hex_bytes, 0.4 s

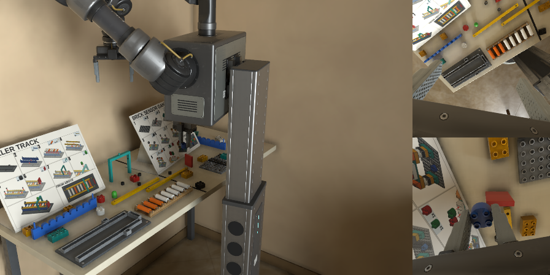R -93 749 1853, 0 100 1, 83 1 -55, 30. L -330 344 1479, 0 100 0, 99 0 13, 110. Base. Camera 855, 1 36 93, 100 -2 0

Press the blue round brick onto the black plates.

B3CB7690E800800800FEF8038027FF800800800000800800800
